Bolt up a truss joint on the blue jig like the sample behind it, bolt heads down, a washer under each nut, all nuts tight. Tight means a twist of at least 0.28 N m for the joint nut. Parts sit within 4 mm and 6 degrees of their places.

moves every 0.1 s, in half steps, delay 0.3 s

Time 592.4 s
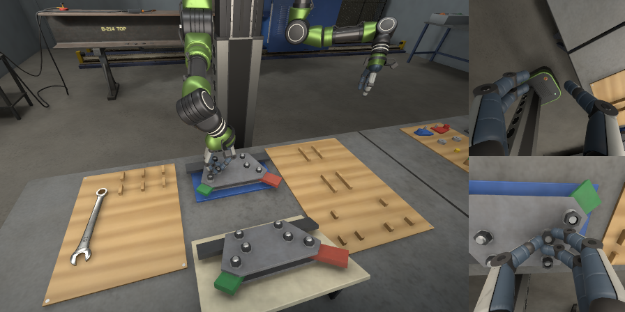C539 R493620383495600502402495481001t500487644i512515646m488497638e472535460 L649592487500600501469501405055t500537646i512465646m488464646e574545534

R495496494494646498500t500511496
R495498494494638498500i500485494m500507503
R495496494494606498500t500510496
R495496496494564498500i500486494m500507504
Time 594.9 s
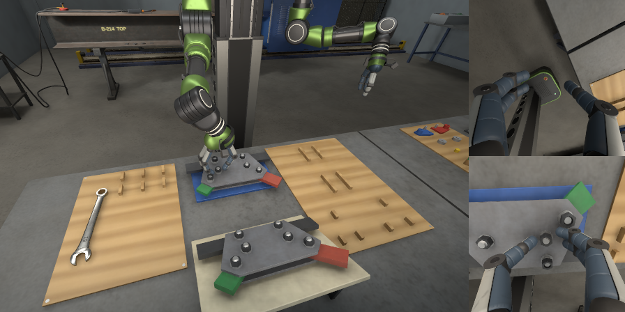C539 R492620382496600499414495449031t500477645i512520646m488529648e472533455 L649592486500600501469501405055t500537646i512465646m488464646e574545534

R502498501503356500500
R500496503503356500500i500501500
R498496503503354500500m500504501
R498496503502354501500m500506501
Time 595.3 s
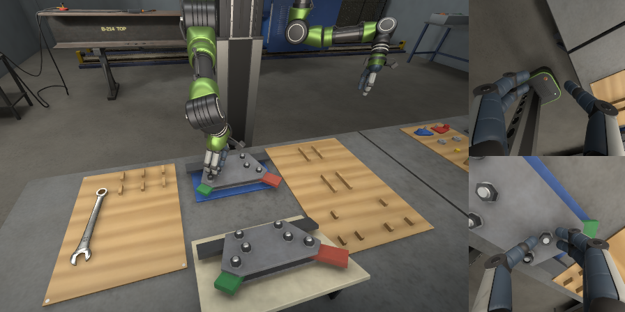C539 R492619382498600496475495403026t500477645i512522647m488519646e477525444 L649592486500600501469501405055t500537646i512465646m488464646e574545534

R498496503502356501500m500504501
R498496503500356503500m500501500
R498496503500356503500
R498498503500356503500
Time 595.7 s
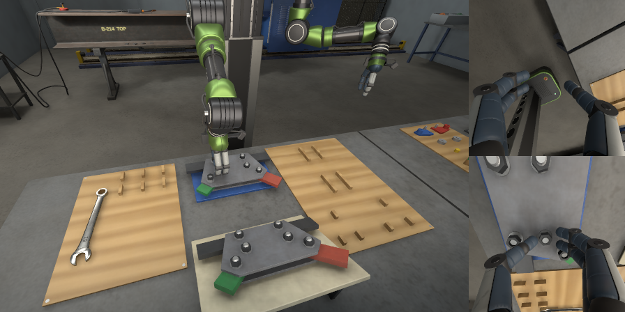C539 R492619381502600496551496414028t500477645i512522646m488523647e482524444 L649592486500600501469501405055t500537646i512465646m488464646e574545534

R498498503499356502500
R498498503499358502500
R496498502499358502500
R496498502498356503500
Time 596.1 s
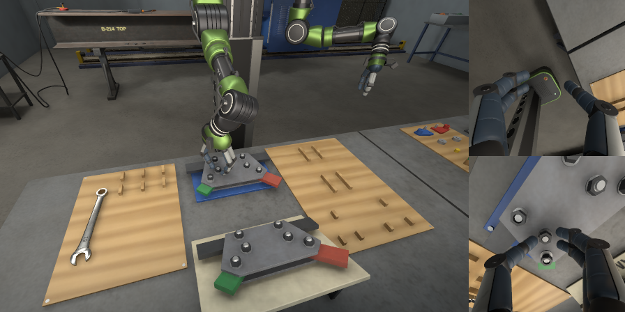C539 R492619381504600499594496466028t500477645i512522646m488523646e483529452 L649592487500600501469501405055t500537646i512465646m488464646e574545534

R499498502497356500500
R499500502497372500500
R497502500497402500500
R497502500496436499500
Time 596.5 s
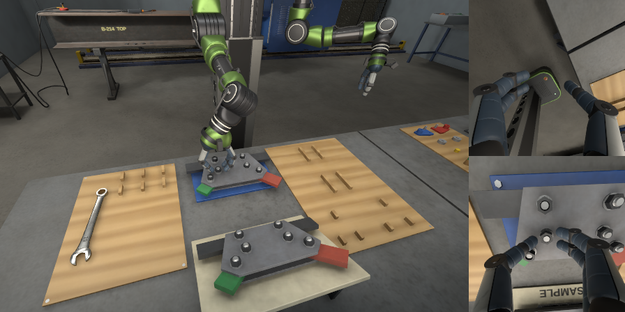C539 R492619382504600502591496542028t500477645i512522646m488523646e481537465 L649592487500600501469501405055t500537646i512465646m488464646e574545534

R498502499496466499500
hold
Rt500498501
hold
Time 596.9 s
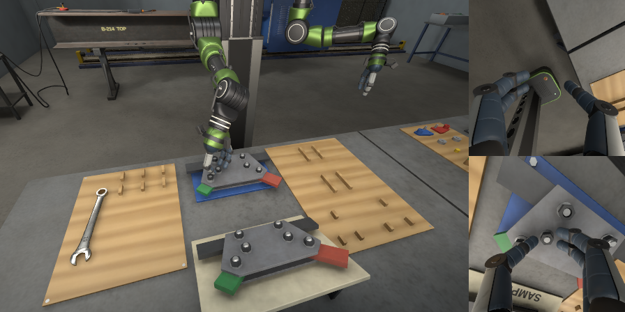C539 R492619382502600503557496582027t500478645i512522646m488523646e477541474 L649592487500600501469501405055t500537646i512465646m488464646e574545534

Rt500497501
Rt500496501
R497502500502492501500t500504500i500495500m500495500
R497504500502476501500
R497504500502474501500t500504500m500495500
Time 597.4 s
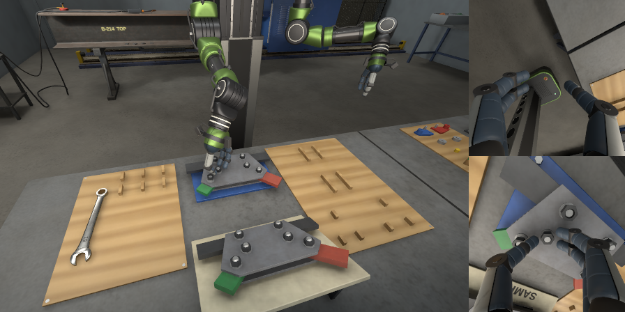C539 R492619381502600502554497584026t500479645i512522646m488523646e476541475 L649592487500600501469501405055t500537646i512465646m488464646e574545534

R499504502500486500500t500504500i500495500m500495500
R500502503500524500500t500499500i500500501m500499500
R500502503501572498500t500511496i500491497m500492497
R500500503500612500500t500523488i500481492m500482492
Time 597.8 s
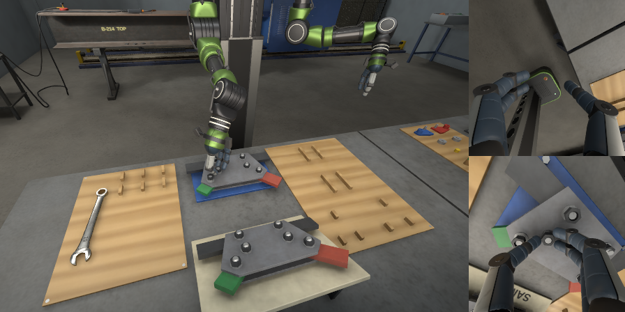C539 R492620381501600503545497589017t500483645i512518646m488518646e476541476 L649592486500600501469501405055t500537646i512465646m488464646e574545534

R499500502500636500500t500532481i500474487m500475488
R499498502499646502500t500528483i500477489m500481491
R498496506500650503500t500526485m500487494
R500496507500650503500t500520490i500483493m500497500
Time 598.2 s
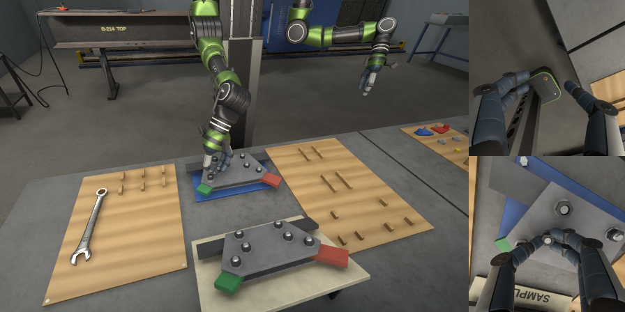C539 R492621381504600502581496558006t500488643i512514646m488508643e479539469 L649592486500600501469501405055t500537646i512465646m488464646e574545534

R503496507502650501500t500513495i500487495m500505504
R504496505502650501500t500510497i500490496m500508505
R505496504502650501500t500508497i500491497
R505496504503650500500t500507498i500493498m500509505
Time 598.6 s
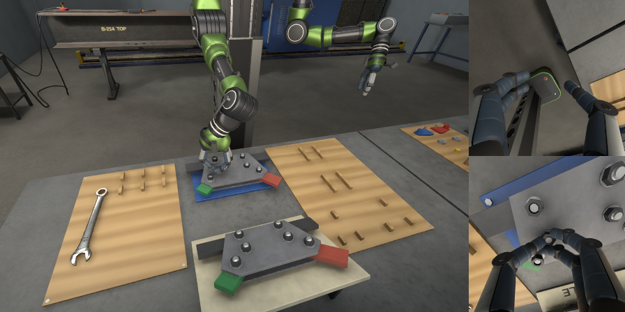C539 R491621381504600498598496481000t500491642i512512645m488497638e483532456 L648592486500600501469501405055t500537646i512465646m488464646e574545534

R506496502503650500500t500505498i500495498m500511505
R506498502503650500500t500505499i500497499m500510505
R506498502503652500500t500504499i500498499m500510505
R507498500502652497500m500508504
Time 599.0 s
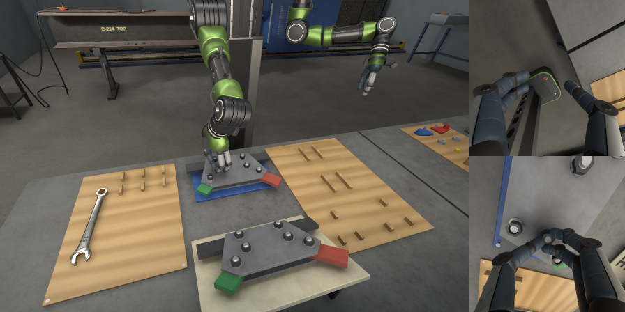C539 R491621382502600496562496422000t500489644i512513646m488499640e483525446 L648592487500600501469501405055t500537646i512465646m488464646e574545534

R507498500501652496500t500503499m500508503
R506500499500650497500t500505499i500497499
R503500500500650497500t500509497i500494499m500499500
R501500498500650497500t500514495i500491497m500493498
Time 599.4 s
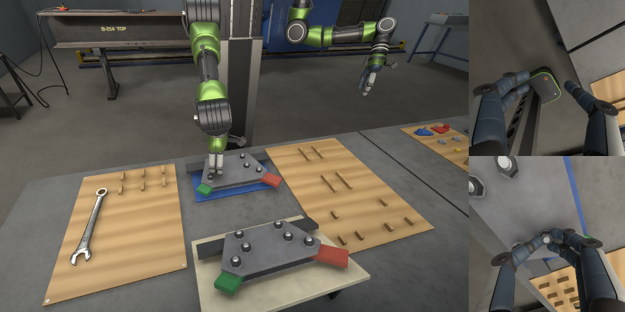C539 R492620382498600496485496401007t500486644i512513646m488508644e479522441 L648592487500600501469501405055t500537646i512465646m488464646e574545534

R500500497500652497500t500512496i500493498m500494498
R498500499500652497500t500509497i500498499m500495498
R497500500498652496500t500505498i500500499m500496499
R497500500498652496500t500503499i500501500m500498499
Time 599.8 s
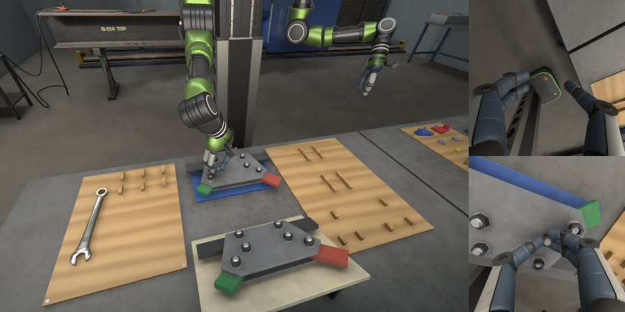C539 R493621382495600499413495452005t500488644i512509645m488512646e473532454 L649592487500600501469501405055t500537646i512465646m488464646e574545534

R497498500497652498500
R497498500497648498500t500499501i500504502m500502501
R498500499496642499500t500501500i500502501m500501500
R498500499494624498500m500499500
